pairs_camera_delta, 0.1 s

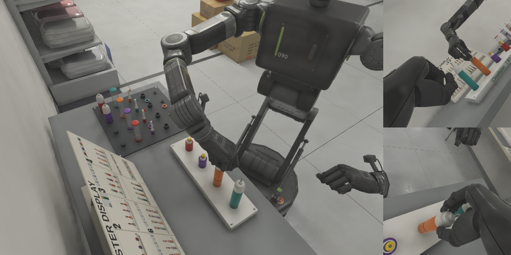R 89 111 740, -1 70 72, 95 23 -21, 24, tips 15 26 124, 24 65 125, 7 65 125, -10 40 65, -21 39 59. L 375 174 711, -80 49 35, 60 65 46, 0, tips 35 -65 102, 21 -42 64, 6 -40 64, -10 -38 59, -22 -37 55. Base. Camera 741, 2 -70 -72

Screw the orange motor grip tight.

R: position x=+0 y=+0 z=+0 rotation rx=+0.1 ry=+1.0 rz=+1.1 grip=-16 thumb thumb_x=+1 thumb_y=+11 thumb_z=-3 index index_x=-1 index_y=-5 index_z=-1 middle middle_x=-1 middle_y=-7 middle_z=-2 ring ring_x=+0 ring_y=+0 ring_z=-2 little little_x=+1 little_y=+0 little_z=-3 | L: position x=+0 y=+0 z=+0 rotation rx=-0.1 ry=+0.0 rz=+0.0 thumb thumb_x=+0 thumb_y=+0 thumb_z=-1 index index_x=+0 index_y=+0 index_z=+0 middle middle_x=+0 middle_y=+0 middle_z=+0 ring ring_x=+0 ring_y=+0 ring_z=+0 little little_x=+0 little_y=+0 little_z=+0 | base forward=+0 left=+0 turn_left=+0.0
